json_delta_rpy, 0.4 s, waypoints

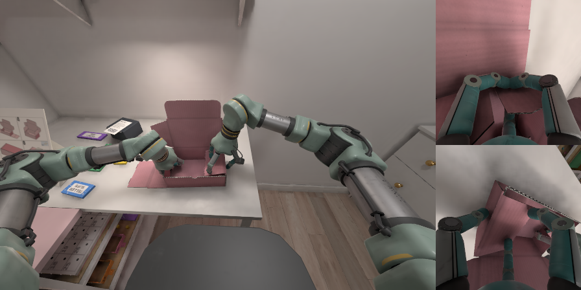R 488 27 82, -3 28 -96, -1 96 28, 75, tips 0 -46 146, 40 23 147, -39 22 147. L 528 227 16, 44 3 -90, 74 56 38, 0, tips 0 8 130, 5 -1 131, -11 -3 133. Base. Camera 109 5 518, 75 3 -67, 5 -100 0

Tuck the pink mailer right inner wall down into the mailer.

{"right": {"position": {"x": 13.3, "y": 7.6, "z": -12.5}, "rotation": {"roll": -21.4, "pitch": -1.5, "yaw": 2.8}, "grip": 0.54, "thumb": {"thumb_x": 0.0, "thumb_y": 0.2, "thumb_z": 0.0}, "index": {"index_x": -0.3, "index_y": -0.1, "index_z": 0.0}, "middle": {"middle_x": -2.4, "middle_y": -1.0, "middle_z": 0.2}}, "left": {"position": {"x": -0.5, "y": 0.8, "z": -2.6}, "rotation": {"roll": 0.1, "pitch": 0.3, "yaw": 0.0}, "grip": 0.06, "thumb": {"thumb_x": 0.0, "thumb_y": -13.3, "thumb_z": -10.8}, "index": {"index_x": -18.8, "index_y": 8.6, "index_z": -19.1}, "middle": {"middle_x": 23.8, "middle_y": 11.8, "middle_z": -21.9}}}
